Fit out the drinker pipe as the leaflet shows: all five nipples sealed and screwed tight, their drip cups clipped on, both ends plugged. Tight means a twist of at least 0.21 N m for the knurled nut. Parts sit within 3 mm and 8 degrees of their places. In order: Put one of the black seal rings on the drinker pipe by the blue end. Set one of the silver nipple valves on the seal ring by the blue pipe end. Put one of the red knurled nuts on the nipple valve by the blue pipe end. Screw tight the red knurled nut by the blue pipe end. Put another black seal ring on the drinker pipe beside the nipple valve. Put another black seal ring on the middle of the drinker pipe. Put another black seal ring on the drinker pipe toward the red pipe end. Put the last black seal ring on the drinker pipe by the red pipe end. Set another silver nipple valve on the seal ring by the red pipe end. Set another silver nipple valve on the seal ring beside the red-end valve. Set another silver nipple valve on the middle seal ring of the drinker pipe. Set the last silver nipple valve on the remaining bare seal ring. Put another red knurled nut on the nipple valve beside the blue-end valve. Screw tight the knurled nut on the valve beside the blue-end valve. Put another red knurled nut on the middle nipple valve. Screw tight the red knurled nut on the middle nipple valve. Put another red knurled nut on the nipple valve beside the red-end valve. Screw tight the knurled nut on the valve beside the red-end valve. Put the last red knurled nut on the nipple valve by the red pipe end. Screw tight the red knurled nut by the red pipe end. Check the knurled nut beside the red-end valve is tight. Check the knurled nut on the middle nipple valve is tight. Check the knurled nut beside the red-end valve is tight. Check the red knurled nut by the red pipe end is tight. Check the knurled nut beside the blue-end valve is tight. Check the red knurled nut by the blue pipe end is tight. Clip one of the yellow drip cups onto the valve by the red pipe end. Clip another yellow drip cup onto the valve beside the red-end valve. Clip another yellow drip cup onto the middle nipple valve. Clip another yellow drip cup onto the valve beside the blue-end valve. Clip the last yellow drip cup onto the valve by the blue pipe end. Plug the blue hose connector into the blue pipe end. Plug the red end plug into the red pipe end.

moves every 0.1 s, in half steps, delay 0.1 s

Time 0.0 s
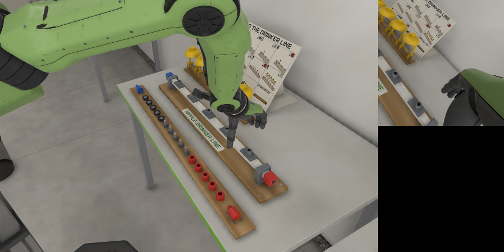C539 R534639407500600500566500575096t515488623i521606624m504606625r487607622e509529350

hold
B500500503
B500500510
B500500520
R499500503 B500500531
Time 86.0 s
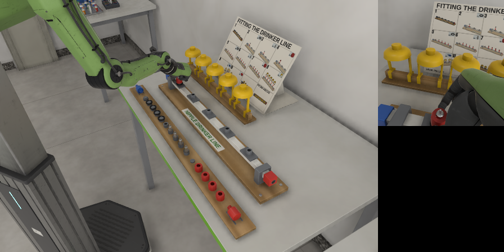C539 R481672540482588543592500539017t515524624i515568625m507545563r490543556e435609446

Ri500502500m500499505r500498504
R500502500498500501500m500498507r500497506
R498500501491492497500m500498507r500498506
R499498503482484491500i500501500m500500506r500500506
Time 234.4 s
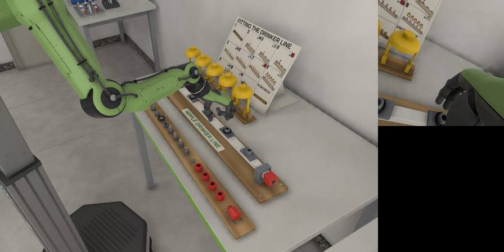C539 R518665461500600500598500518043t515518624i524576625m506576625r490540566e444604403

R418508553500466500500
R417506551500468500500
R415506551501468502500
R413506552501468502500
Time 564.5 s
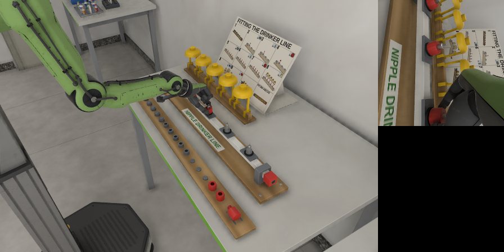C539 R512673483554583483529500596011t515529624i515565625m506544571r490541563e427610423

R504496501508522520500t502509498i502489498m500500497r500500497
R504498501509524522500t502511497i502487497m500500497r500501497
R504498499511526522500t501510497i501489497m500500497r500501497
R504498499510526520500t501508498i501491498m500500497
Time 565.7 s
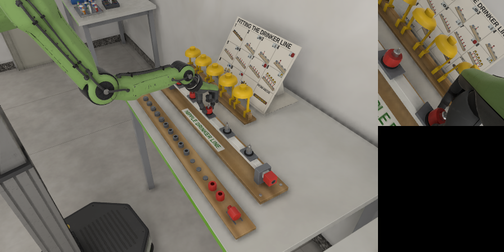C539 R512672483509599489573501568012t514528624i515565626m506545563r490543556e435607427

R501500497516528512500t503508498
R501500497516528510500
R501500497516528510500
R501500497518528509500
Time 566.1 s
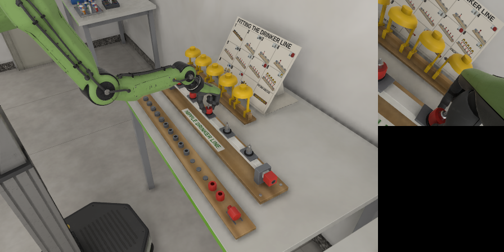C539 R512672483500600499586500552012t515528624i515565626m506545563r490543556e436607426

R501500496517528507500
R501500496519528507500t503509498i501491497
R501500496519528507500t503508498i501492497
R501500496521526506500i501492498
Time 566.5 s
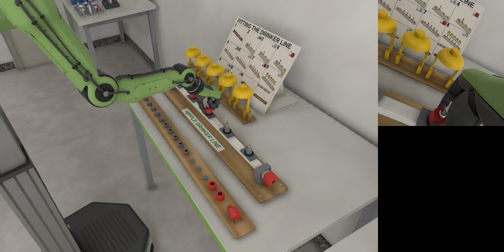C539 R512673483495599512594500534012t515528624i515565626m506545563r490543556e435607424

R501500496520526504500
R499500496522526504500
R499500496522524504500
R499500496524524503500
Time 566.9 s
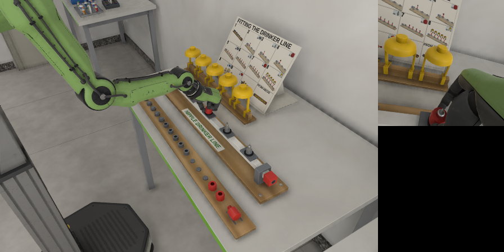C539 R512673483495596528599500516012t516528624i515565625m506545563r490543556e434608421

R501500496523522501500
R499500496523518499500
R499500496518514499500
R499500498511508501500
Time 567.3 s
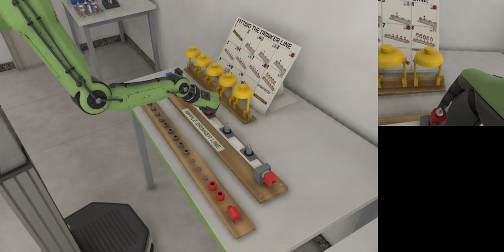C539 R512673482500590543600500501012t516528624i515565626m506545563r490543556e431609418

R500500500504504501500
hold
hold
Rt501506499i500494498
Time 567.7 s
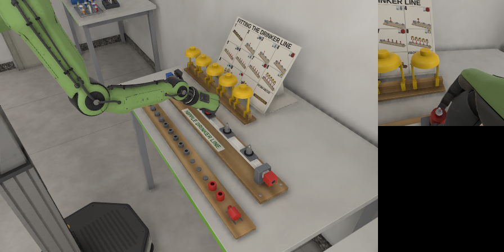C539 R512673482501588548600500497012t516528624i515565626m506545563r490543556e430609417

Rt500502500i500498500
Rt500499500i500501500
Rt500498500i500502500
Rt500497500i500503500
Rt500497500i500503500
Rt500498500i500504500m500499503r500499502
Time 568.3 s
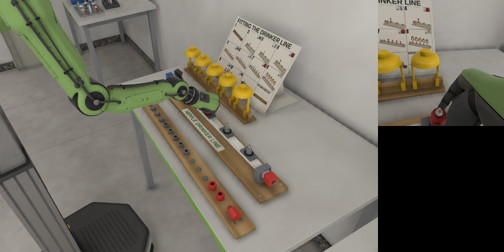C539 R512673482501588548600500497016t515525624i515567626m507545563r490543556e430609417

Rm500499507r500498506
R500500500498498501500m500498507r500498508
R501500502489492499500m500500506
R501498504481486500500t500499500m500500505r500499504
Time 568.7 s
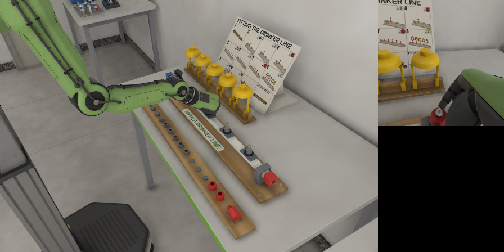C539 R512673482501588548600500497019t515524624i515571626m507543569r490541561e430609417

R502498506477480499500m500500502
R502496506474476498500i500499500m500500502r500500502
R500498506474474498500
R500498506476474497500
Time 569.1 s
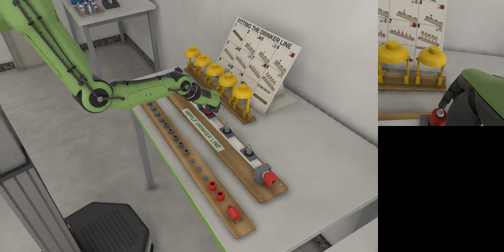C539 R512673483497594534599500510019t515523624i515571626m507543573r490540565e433609420

R499500504476474497500
R499500504477472494500
R499498504479472494500
R499498504481472493500
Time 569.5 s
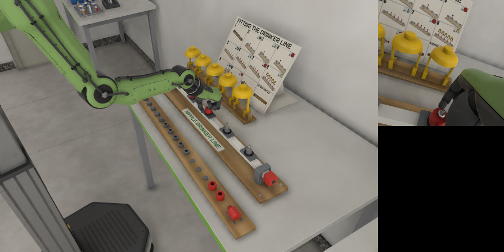C539 R512672483495599516596500529019t515523624i515571626m507543574r490540566e435608423

R499498504481472491500
R499500504481470491500
R497500503482470491500
R497500503484470488500
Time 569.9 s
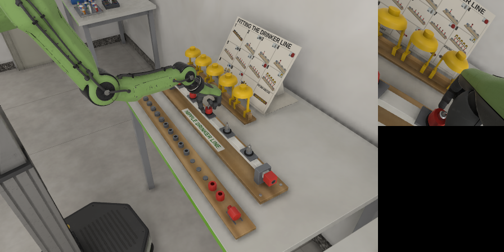C539 R512672483499600502588501548019t515523624i515571626m507543574r490540566e436607426

R496500501484470488500
R496500501484470488500
R495500504486470488500
R495502504485470486500
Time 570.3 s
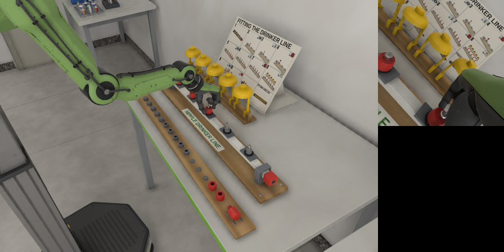C539 R512672483508599490576501565019t515523624i515571626m507543574r490540566e436607426

R496502501487470485500
R496500501486472483500
R496500501488472483500
R496500501488472481500
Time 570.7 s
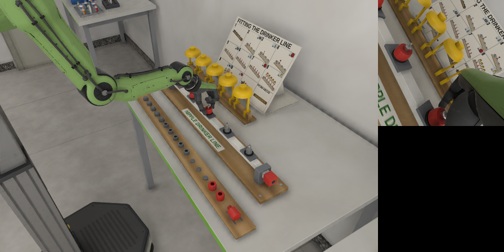C539 R512672483521596483560501580019t515523624i515571626m507543574r490540566e434608426

R494502500488472481500
R494502500490474480500
R496502499491474478500
R496504499491476478500
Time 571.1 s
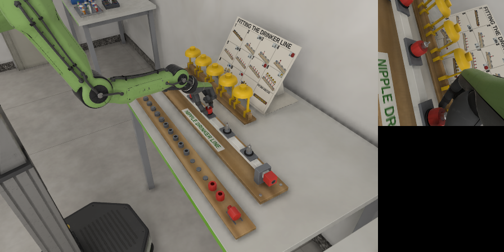C539 R512672483538591481544500590019t515523624i515571626m507543574r490540566e430609425

R496502499491478478500
R496502499494482481500
R496502501496490489500
R498500501499496496500
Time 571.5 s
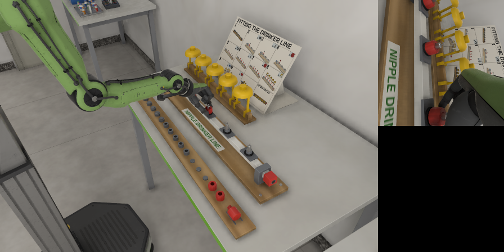C539 R512672482554583483529500596019t515523624i515571626m507543574r490540566e427610423

R500500500
hold
Rt500503501i500495500
Rt500504501i500494500
